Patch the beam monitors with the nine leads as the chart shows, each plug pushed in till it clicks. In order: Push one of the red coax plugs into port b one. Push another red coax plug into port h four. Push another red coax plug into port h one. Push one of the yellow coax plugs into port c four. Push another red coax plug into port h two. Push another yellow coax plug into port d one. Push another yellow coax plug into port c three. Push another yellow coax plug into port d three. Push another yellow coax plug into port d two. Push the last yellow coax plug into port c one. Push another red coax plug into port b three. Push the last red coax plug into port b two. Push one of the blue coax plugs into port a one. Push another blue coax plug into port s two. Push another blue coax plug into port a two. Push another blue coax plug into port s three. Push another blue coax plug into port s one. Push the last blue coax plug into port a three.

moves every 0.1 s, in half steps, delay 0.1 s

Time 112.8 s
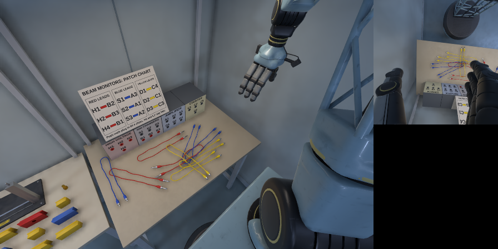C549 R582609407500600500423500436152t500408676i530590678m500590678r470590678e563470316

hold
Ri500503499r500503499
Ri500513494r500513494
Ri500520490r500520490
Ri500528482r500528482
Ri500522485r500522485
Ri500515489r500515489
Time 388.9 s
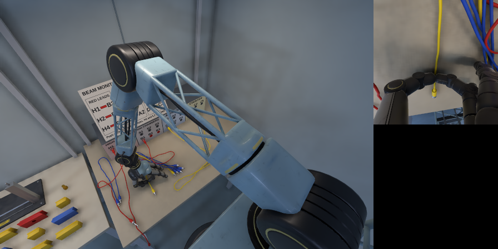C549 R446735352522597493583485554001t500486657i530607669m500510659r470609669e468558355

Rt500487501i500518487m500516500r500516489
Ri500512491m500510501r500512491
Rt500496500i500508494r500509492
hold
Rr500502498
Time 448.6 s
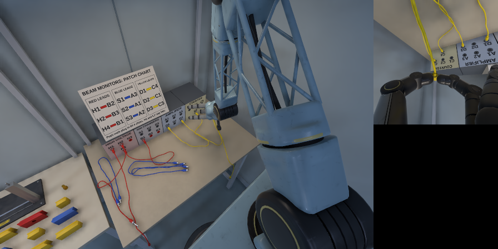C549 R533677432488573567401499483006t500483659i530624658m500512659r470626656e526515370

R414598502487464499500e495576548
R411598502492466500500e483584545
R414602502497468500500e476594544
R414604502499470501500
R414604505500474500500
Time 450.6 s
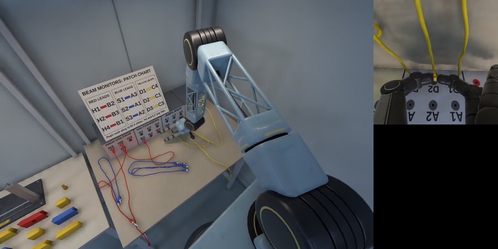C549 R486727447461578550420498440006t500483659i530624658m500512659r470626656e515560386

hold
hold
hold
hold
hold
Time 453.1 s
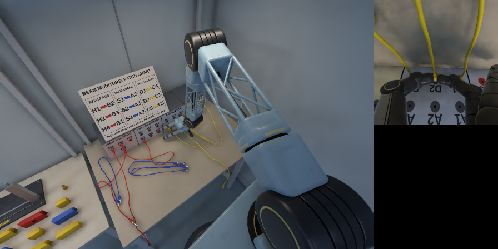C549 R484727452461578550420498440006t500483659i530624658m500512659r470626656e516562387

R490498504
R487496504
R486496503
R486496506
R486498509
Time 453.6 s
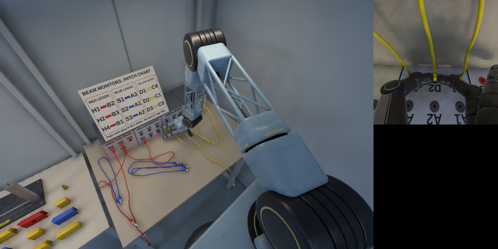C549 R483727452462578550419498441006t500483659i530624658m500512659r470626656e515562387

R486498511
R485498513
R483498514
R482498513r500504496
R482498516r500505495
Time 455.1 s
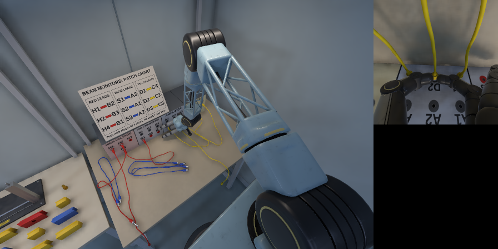C549 R482727453461578549420498440006t500483659i530624658m500512659r470631651e515562387

hold
hold
hold
hold
hold
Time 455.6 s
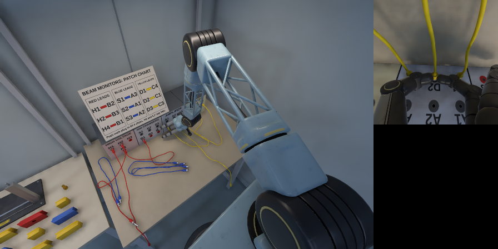C549 R482727453461578549420498440006t500483659i530624658m500512659r470631651e515562387

hold
hold
hold
hold
hold
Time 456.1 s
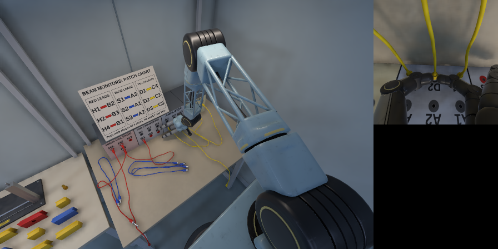C549 R482727453461578549420498440006t500483659i530624658m500512659r470631651e515562387

hold
hold
hold
hold
hold
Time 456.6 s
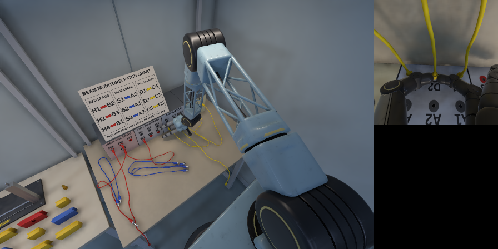C549 R482727453461578549420498440006t500483659i530624658m500512659r470631651e515562387

hold
hold
hold
hold
hold
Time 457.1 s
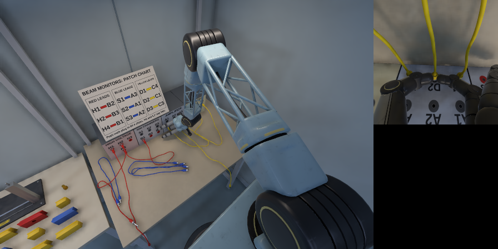C549 R482727453461578549420498440006t500483659i530624658m500512659r470631651e515562387

hold
hold
hold
hold
hold
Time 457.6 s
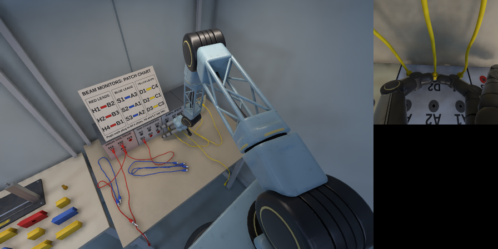C549 R482727453461578549420498440006t500483659i530624658m500512659r470631651e515562387

hold
hold
hold
hold
hold
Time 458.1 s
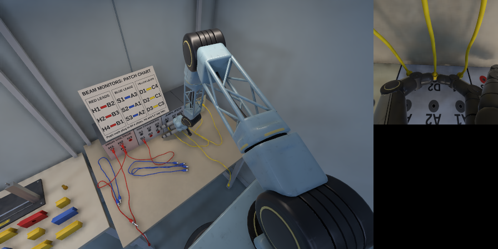C549 R482727453461578549420498440006t500483659i530624658m500512659r470631651e515562387

hold
hold
hold
R499500496t500513492i500501499m500481488r500496504
Rt500505497m500492496r500499501
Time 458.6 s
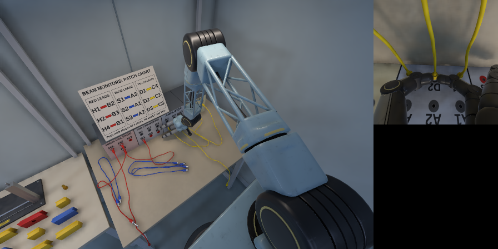C549 R482727453461578549420498440006t500483659i530624658m500512659r470631651e515562387

Rt500499500i500501500m500500501r500500499
R499500496i500501499m500501500r500501499
Rt500499500m500502500
Rt500499500i500500501
Rt500497500i500500501m500504500
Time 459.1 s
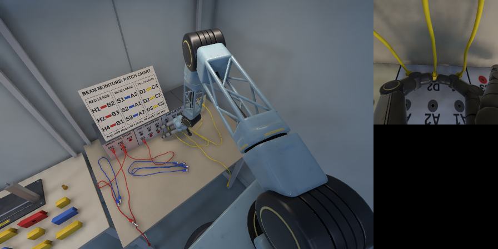C549 R482726453461578549420498440008t500481659i530625657m500513660r470631651e514562386

Rt500495500m500504500
Rt500495499m500504500
Rt500497499r500499501
Rt500501499i500501499r500497503
Rm500501500r500495505
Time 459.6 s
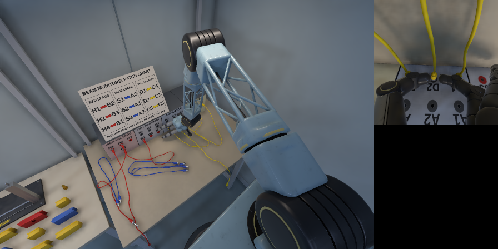C549 R482727452461578549420498440018t500476658i530624658m500517660r470630652e514562386

Rt500503500
hold
R501498499t500501500r500497503
R511492486r500497503
R522484469501502501500
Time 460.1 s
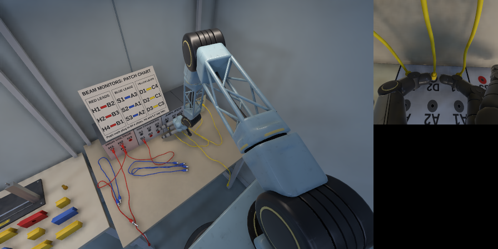C549 R482726452461578549420498440016t500479658i530624657m500518660r470626655e514561386

R539462446500504500500r500499501
R553442429497510500500
R563438428493534501500
R568452432486560506500e480430469
R562472443483574511500e484450476
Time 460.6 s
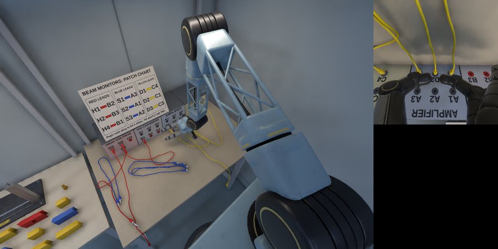C549 R496714436471579553409494459016t500479658i530624657m500518660r470625657e512545381

R561488453483578514500e493468484
R558500459486578517500
R554500460487578518500
R554500460489578520500
R555500459490580518500
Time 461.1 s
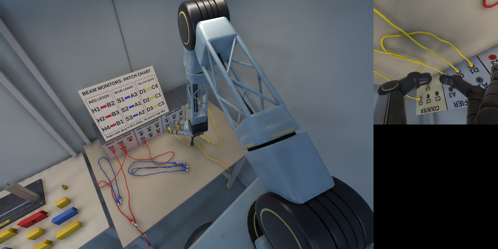C549 R511713424495584555406477526016t500479658i530624657m500518660r470625657e513539379

R555500459493580516500e496490493
R554500457494580514500
R555500459496580513500
R554500460494580511500
R552500462492578509500
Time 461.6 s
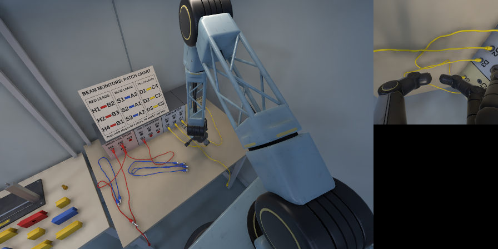C549 R524713415517587547444469577016t500479658i530624657m500518660r470625657e512537377

R551500463489576509500e477488486
R544500467490566507500
R538498473492554506500
R531498477492546506500
R528498480493544507500e489496492
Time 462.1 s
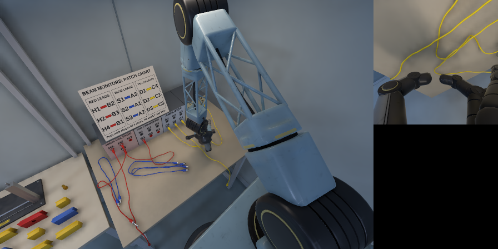C549 R537712405532591524501474597016t500479658i530624657m500518660r470625657e507534374

R531500480492544509500e534494511
R538502479492544509500e575490526
R541500476493544510500
R545500469493552513500e603488529
R555496462492560514500e613486525
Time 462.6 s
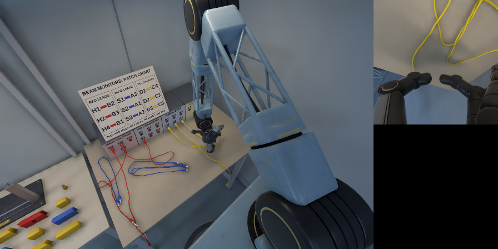C549 R544712400531595508537480591016t500479658i530624657m500518660r470625657e523532379

R565498460493564516500e625488522
R566500459496558516500e623490518
R559502460500548511500e599494511
R544502467501534507500e562496505
R527502479501520504500e533498501
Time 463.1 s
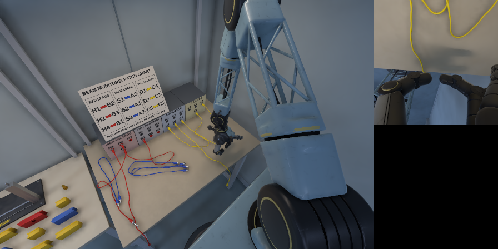C549 R560712389520598493578489561016t500479658i530624657m500518660r470625657e546530382

Re514498500
hold
hold
hold
hold
hold
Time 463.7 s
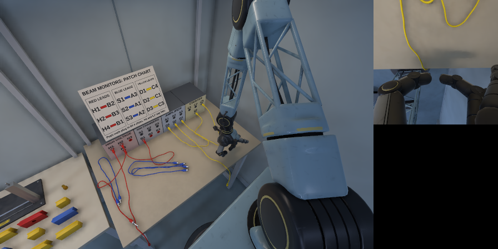C549 R561712388519598492580489559016t500479658i530624657m500518660r470625657e548530382

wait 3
R491504492500496500500
R483508483500490500500
R477514477501486499500
R479516479503484500500
R480516480503482500500
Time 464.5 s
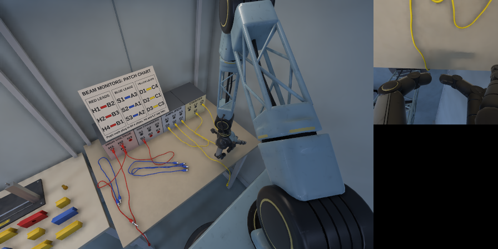C549 R558715384519598494575489565016t500479658i530624657m500518660r470625657e533532382

R482516482503482500500
R482516482503482500500e361542472
R483528483504480499500e361560470
R489546489504474499500e365586471
R493564493504472499500e381606475
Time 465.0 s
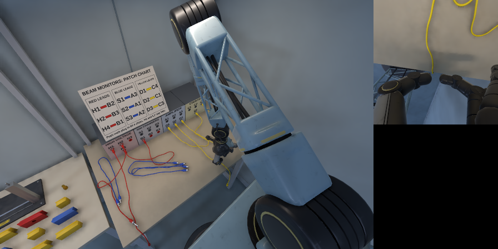C549 R554722380519598500562488577016t500479658i530624657m500518660r470625657e501545376

R496566499504480499500e405602479
R499562499e441588489
R500546500e466560495
R501532501e484542499
R500518500e490522499
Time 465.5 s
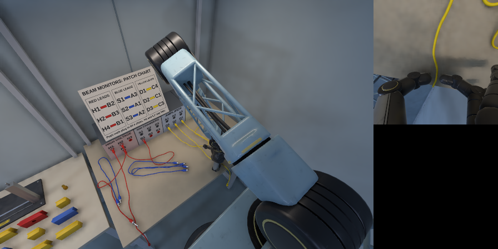C549 R553735380520598503555486582016t500479658i530624657m500518660r470625657e488564374

Re497508500
Re494504497
hold
hold
hold
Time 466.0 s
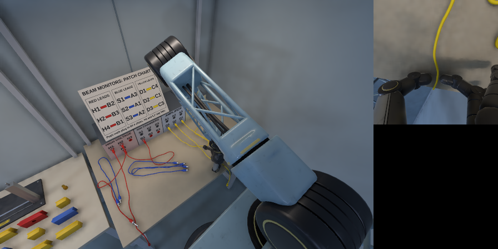C549 R553736380520598504555486582015t500480657i530624657m500518660r470625657e488565374

hold
Rt500499501
R500502500
hold
hold
Rt500499502
Rt500498502
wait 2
Rt500502501m500497500
Rt500504500m500496500
Rm500496500
R501502501t500504500m500495500
Rt500503501
Rt500503501m500496501
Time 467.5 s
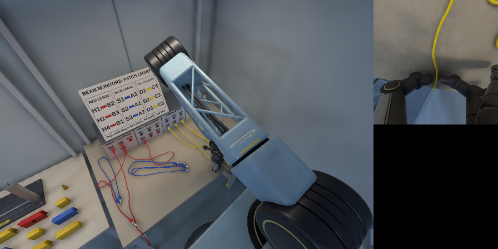C549 R553736380520598504555486582006t500484657i530624657m500513660r470625657e488565374

Rt500503500m500495500
Rt500504500m500495500
Rt500504500m500494500
Rt500502498m500495497
Rt500509495i500495504m500485491r500497503
Rt500515490i500493506m500476483r500493506
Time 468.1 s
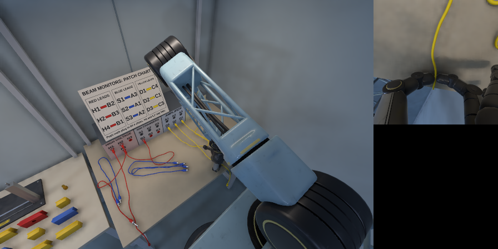C549 R553736380520598504555486582000t500486658i530622659m500510660r470623658e488565374

Rt500517489i500492506m500474481r500491507
Rt500516490i500492506m500474482r500492506
R500502500i500492506m500475483r500492506
Ri500492505r500492505
R500502500i500492505r500492505
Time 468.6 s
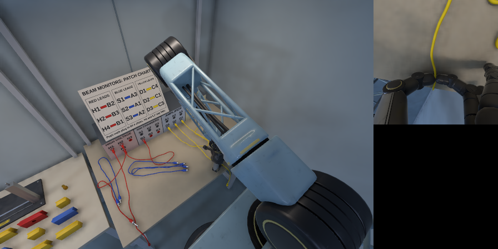C549 R553736380520598504555486582000t500487657i530610668m500509659r470610668e488565374

Ri500492505r500492505
Ri500492505r500492505
Ri500492504r500492505
Ri500491504r500493504
R500504500i500492504
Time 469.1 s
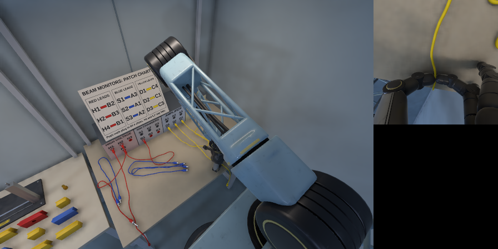C549 R553736380520598504555486582000t500487657i530601673m500509659r470599675e487565374

Ri500494503
hold
Ri500494503r500499500
hold
Rr500499500
R500498500500500500500r500498501
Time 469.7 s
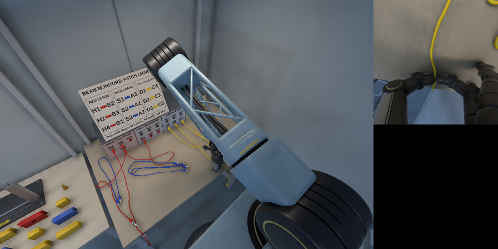C549 R553736380520598504555485582000t500487657i530600673m500509659r470597676e486566373

R500486500499500501500
R499472499
R494448509r500499500
R486428523t500513493i500498501m500479487r500498500
R475420537t500510495i500497501m500484491r500497501e583378509
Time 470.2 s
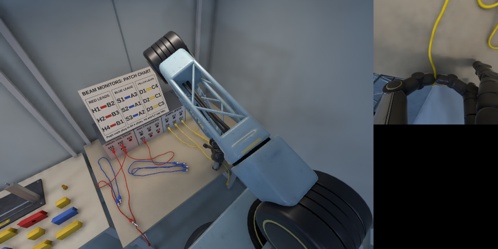C549 R552727382519598504555486582000t500487657i530594676m500509659r470594677e490554373

R471426547t500511494i500498501m500482489r500499500e613376516
R472436551t500513493i500500501m500479487e627392519
R473444552t500514491i500501500m500477484r500501500e633412519
R472452554t500515490m500475483e632432518
R464454571t500514491m500477485e637444518
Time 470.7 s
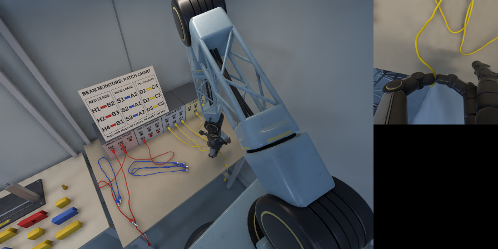C549 R545712393520598504555486582000t500487657i530593677m500509660r470594677e516531376

R457456586499500501500t500513492m500479486e636462519
R455482582t500515491m500476484e605498525
R451504581t500515490m500475483e569526529
R452524579t500514491m500478485
R458538577t500510494i500498501m500483490r500498501
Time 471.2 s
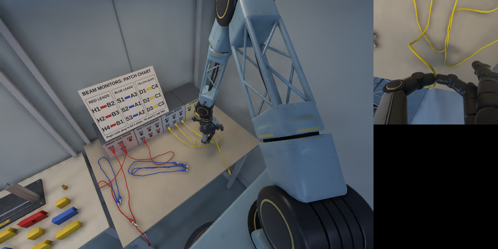C549 R533708414520598503555487582000t500487657i530594677m500509660r470594677e539530382

R462550572t500508496i500497501m500487493r500497501
R465556567t500507496i500499500m500488493r500499500
R469554557t500509495i500501499m500486492r500501499e490568524
R478548545t500510494m500483490
R486536531t500512493i500502499m500481488r500502499
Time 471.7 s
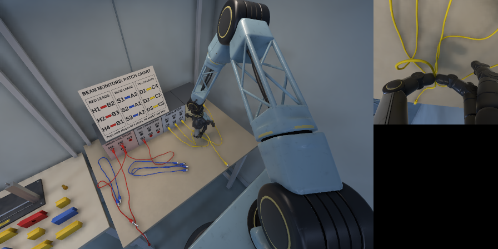C549 R525721430519598502555487582000t500487658i530593677m500509660r470593677e541548389

R492524517t500514492m500478486
R497510509t500514491m500477485
R499504501t500511493i500499501m500482489r500499501
Rt500507496i500497501m500487493r500497501
Ri500499501r500499501
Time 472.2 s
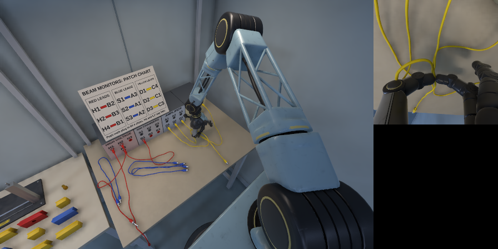C549 R524724433519598503555487582000t500487658i530592677m500509660r470592677e540552390

hold
Ri500502499r500502499
hold
hold
R499500499
R497500500i500501500r500501500
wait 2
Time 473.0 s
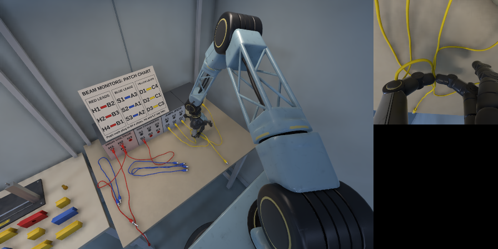C549 R524724433519598503555487582000t500486658i530594676m500509660r470595676e540552390

hold
hold
hold
hold
hold
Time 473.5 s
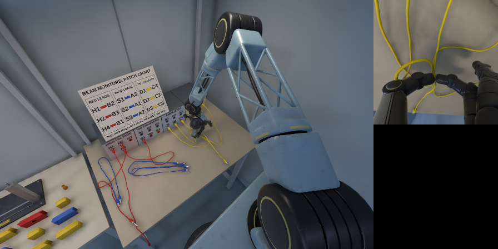C549 R524724433519598503555487582000t500486658i530595676m500509660r470595676e540552390

hold
R499500501
R492508511
R485514521
R483518526
R483514523
